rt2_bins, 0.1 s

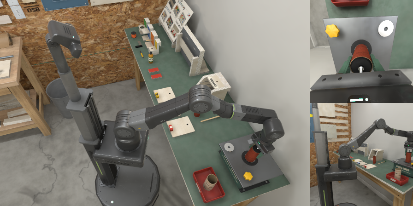R 767 -23 206, 0 0 -100, -48 88 0, 54. Base. Camera 288 -621 1288, -7 61 -79, 99 13 2

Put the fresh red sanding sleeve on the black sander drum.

0 128 128 128 128 128 128 94 128 128 128
